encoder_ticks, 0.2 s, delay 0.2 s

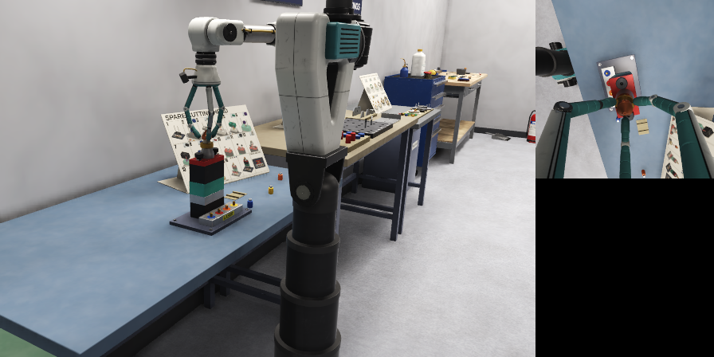R joints 95 58 -91 134 93 -90 119, 436 -190 262, 0 0 -100, 74 -67 0, 34, tips 0 -23 199, 21 11 199, -20 13 199. Torso joints 425. Base. Camera -382 926 548, 46 -84 -29, -87 -49 3
3131,2704,1007,3576,3111,1024,3398,34,0,-23,199,21,11,199,-20,13,199,425,0,0,2048

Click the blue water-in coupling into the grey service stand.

3168,2700,1041,3569,3170,991,3397,35,0,-23,199,21,12,199,-20,13,199,425,0,0,2048
